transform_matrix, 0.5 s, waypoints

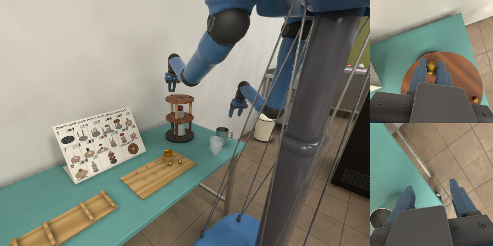R 447 -386 166, 25 -8 -97, -30 -95 0, 65. L 746 -47 340, 39 -16 -91, -37 -93 0, 20. Base. Camera -312 683 662, 71 -57 -41, -62 -78 1
right matrix: 0.922 -0.299 0.247 0.447 -0.288 -0.954 -0.082 -0.386 0.261 0.004 -0.965 0.166; gripper: 0.065
left matrix: 0.843 -0.374 0.386 0.746 -0.341 -0.927 -0.155 -0.047 0.416 -0.001 -0.909 0.340; gripper: 0.020
base: 0.000 0.000 0.000

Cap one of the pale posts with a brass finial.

right matrix: 0.922 -0.299 0.248 0.447 -0.288 -0.954 -0.082 -0.386 0.261 0.004 -0.965 0.166
left matrix: 0.834 -0.389 0.392 0.752 -0.353 -0.921 -0.163 -0.054 0.424 -0.002 -0.906 0.331; gripper: 0.000
